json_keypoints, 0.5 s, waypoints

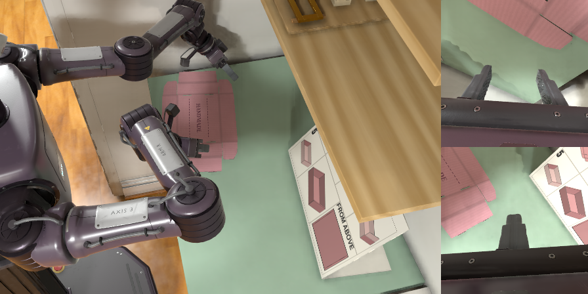R 485 11 198, 72 16 -67, 57 -69 44, 0. L 694 341 96, 52 -28 -81, 2 95 -32, 65. Base. Camera 260 -675 1215, 21 54 -81, 93 -36 1
{"right": {"points": [398.2, -8.5, 279.3, 478.9, 18.0, 193.9, 490.3, 4.2, 202.8]}, "left": {"points": [632.2, 375.1, 192.2, 695.3, 381.2, 81.8, 693.7, 300.7, 109.3]}, "base": [0.0, 0.0, 0.000]}

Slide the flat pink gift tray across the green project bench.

{"right": {"points": [398.1, -7.7, 279.1, 478.8, 19.0, 193.9, 490.3, 5.2, 202.8]}, "left": {"points": [635.4, 367.4, 188.4, 726.9, 366.4, 99.9, 663.3, 315.5, 75.5]}, "base": [0.2, 0.1, 0.000]}
